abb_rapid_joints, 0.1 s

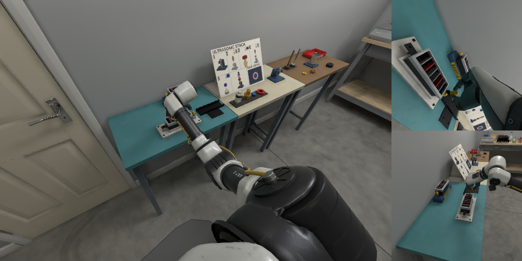R joints 30 20 83 -6 -73 -13, 572 -463 123, -1 -50 -86, 100 -3 0, 3, tips 15 33 124, 16 58 125, 6 45 63, -10 42 56, -22 41 51. Torso joints 430. Base. Head -41 47. Camera 53 -58 653, 51 -45 -73, -66 -75 0
MoveAbsJ [29.8,19.6,82.7,-5.8,-72.7,-12.6], vmax, fine, tool0;
g_MoveTo 2.9;
Set_thumb [15.3,33.5,123.8];
Set_index [15.8,57.9,125.4];
Set_middle [6.5,44.8,62.6];
Set_ring [-9.7,42.1,56.4];
Set_little [-21.9,41.5,50.8];
Set_torso [430.0];
Set_base [0.0,0.0,0.0];
Set_head [-41.3,46.9];

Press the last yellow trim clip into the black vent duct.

MoveAbsJ [31.4,11.9,82.4,-12.3,-73.3,-13.9], vmax, fine, tool0;
g_MoveTo 0.0;
Set_thumb [16.2,41.4,121.6];
Set_index [16.9,49.9,122.9];
Set_middle [6.4,44.8,62.4];
Set_ring [-9.8,41.9,56.6];
Set_little [-21.3,40.7,51.2];
